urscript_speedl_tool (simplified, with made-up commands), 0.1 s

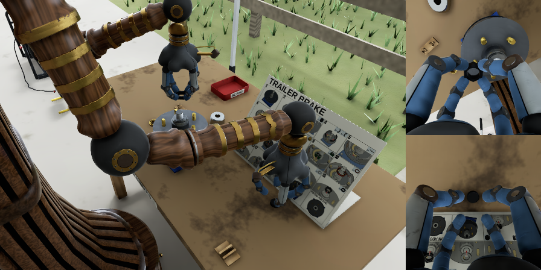R 228 733 572, 0 100 0, 16 0 99, 53, tips 0 -36 178, 36 0 179, 0 37 178, -37 0 179. L -70 576 869, -1 100 1, 70 1 -72, 32, tips 0 26 179, 26 0 179, 0 -26 179, -26 0 178. Base. Camera 797, 0 66 75, 100 0 0

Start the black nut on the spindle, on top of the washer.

right: speedl(in_tool([0.000, 0.000, 0.000, 0.00, 0.00, 0.00]), a=5)
right: rq_move(185)
right: set_thumb([0.000, 0.000, 0.000])
right: set_index([0.000, 0.000, 0.000])
right: set_middle([0.000, 0.000, 0.000])
right: set_ring([0.000, 0.000, 0.000])
left: speedl(in_tool([-0.110, 0.067, -0.001, 0.03, 0.03, -0.61]), a=5)
left: rq_move(233)
left: set_thumb([0.000, 0.000, 0.000])
left: set_index([0.000, 0.000, 0.000])
left: set_middle([0.000, 0.000, 0.000])
left: set_ring([0.000, 0.000, 0.000])
set_base([0.000, 0.000, 0.00])
